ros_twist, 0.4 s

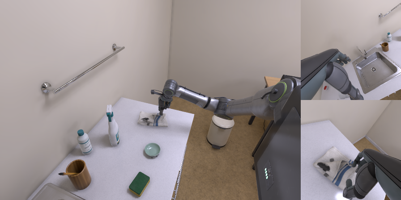R 594 -548 82, 4 31 -95, 36 -89 -27, 28, tips 20 24 128, 20 87 129, 8 52 88, -12 48 79, -25 46 71. L 443 405 612, 0 0 -100, -100 0 0, 114, tips 18 13 147, 25 -124 148, 5 -124 149, -15 -125 145, -33 -123 122. Camera 334 266 822, 30 -75 -59, -93 -37 -1

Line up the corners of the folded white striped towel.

right_twist: {linear: {x: 0.006, y: 0.085, z: 0.053}, angular: {x: -0.23, y: -0.09, z: 0.24}}
right_gripper: {position: 0.028}
right_thumb: {thumb_x: 0.000, thumb_y: 0.000, thumb_z: 0.000}
right_index: {index_x: 0.000, index_y: 0.000, index_z: 0.000}
right_middle: {middle_x: 0.000, middle_y: 0.000, middle_z: 0.000}
right_ring: {ring_x: 0.000, ring_y: 0.000, ring_z: 0.000}
right_little: {little_x: 0.000, little_y: 0.000, little_z: 0.000}
left_twist: {linear: {x: 0.000, y: 0.002, z: -0.001}, angular: {x: 0.00, y: 0.00, z: 0.00}}
left_gripper: {position: 0.114}
left_thumb: {thumb_x: 0.000, thumb_y: 0.000, thumb_z: 0.000}
left_index: {index_x: 0.000, index_y: 0.000, index_z: 0.000}
left_middle: {middle_x: 0.000, middle_y: 0.000, middle_z: 0.000}
left_ring: {ring_x: 0.000, ring_y: 0.000, ring_z: 0.000}
left_little: {little_x: 0.000, little_y: 0.000, little_z: 0.000}
